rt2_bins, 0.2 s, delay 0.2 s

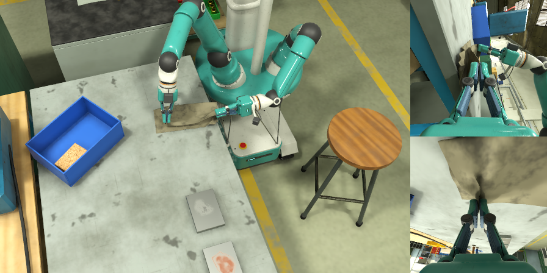R 394 -525 906, 35 -19 -92, 18 97 -13, 2. L 423 -320 898, 2 -100 0, -17 0 99, 2. Camera 1357 -679 2222, -53 17 -83, 30 96 1

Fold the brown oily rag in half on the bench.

0 129 127 127 131 130 128 253 129 127 127 128 130 128 255
